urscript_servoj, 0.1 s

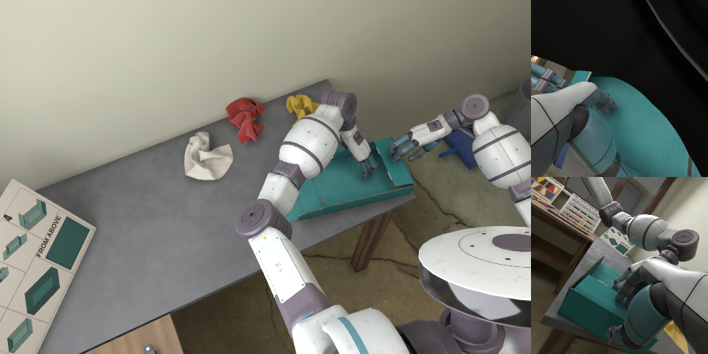R joints 54 38 -11 89 100 -89 -70, 682 -272 816, 2 40 -91, 4 91 40, 46, tips 22 25 154, 30 92 155, 6 91 154. L joints 91 9 -65 68 81 -94 -85, 743 -94 776, 17 14 -98, 73 65 22, 119, tips 22 22 148, 30 -137 150, 6 -137 150. Torso joints 402. Base. Camera 47 354 2007, 51 -12 -85, -29 -96 -4
servoj([0.9408, 0.6708, -0.1845, 1.5524, 1.7520, -1.5537, -1.2300]) # right
rq_move(156) # right
set_thumb([0.022, 0.025, 0.154]) # right
set_index([0.030, 0.092, 0.155]) # right
set_middle([0.006, 0.091, 0.154]) # right
servoj([1.5957, 0.1618, -1.1354, 1.1929, 1.4136, -1.6492, -1.4883]) # left
rq_move(0) # left
set_thumb([0.022, 0.022, 0.148]) # left
set_index([0.030, -0.137, 0.150]) # left
set_middle([0.006, -0.137, 0.150]) # left
set_torso([0.402])
set_base([0.000, 0.000, 0.0000])

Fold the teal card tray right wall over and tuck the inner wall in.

servoj([0.9468, 0.6641, -0.1952, 1.5435, 1.7403, -1.5505, -1.2288]) # right
rq_move(153) # right
set_thumb([0.022, 0.024, 0.154]) # right
set_index([0.030, 0.092, 0.154]) # right
set_middle([0.005, 0.093, 0.155]) # right
servoj([1.5930, 0.1648, -1.1505, 1.2005, 1.3818, -1.6321, -1.4625]) # left
set_thumb([0.027, 0.019, 0.149]) # left
set_index([0.030, -0.136, 0.150]) # left
set_middle([0.004, -0.131, 0.153]) # left
set_base([0.000, 0.000, 0.0001])
